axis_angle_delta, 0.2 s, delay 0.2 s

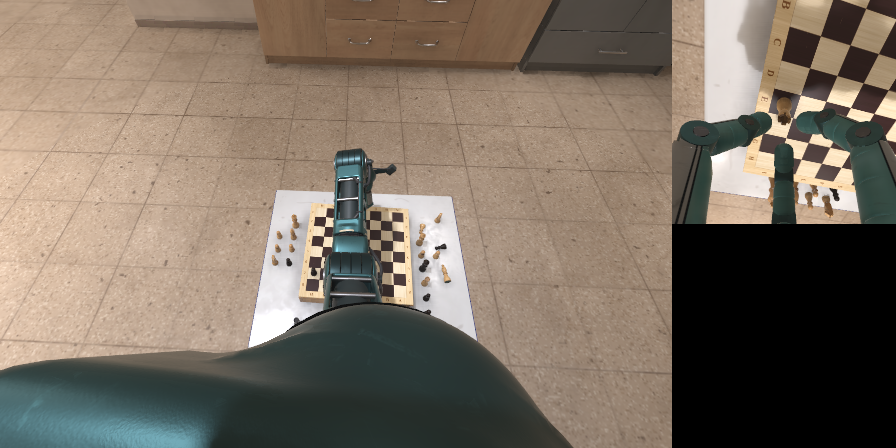R 608 147 518, 0 0 -100, -100 -1 0, 26, tips 0 -21 152, 19 11 152, -19 11 152. Camera 94 23 1264, 48 17 -86, 34 -94 0

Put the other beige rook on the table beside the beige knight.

position: -0.1 0.1 -4.1; gripper: 2.7; thumb: 0.0 0.0 0.0; index: 0.0 0.0 0.0; middle: -0.1 0.0 0.0
